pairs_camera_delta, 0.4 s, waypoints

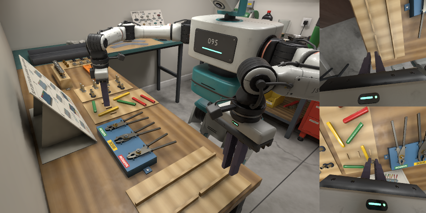R -235 -19 866, -1 85 53, 24 51 -83, 13. L 187 160 519, 0 85 53, -47 -47 75, 15. Base. Camera 521, 1 -85 -53

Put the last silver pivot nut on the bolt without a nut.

R: position x=+26 y=+28 z=-45 rotation rx=-0.1 ry=-27.6 rz=-16.7 grip=-13 | L: position x=+0 y=+0 z=+0 rotation rx=+0.0 ry=+0.0 rz=+0.1 | base forward=+0 left=+0 turn_left=+0.0
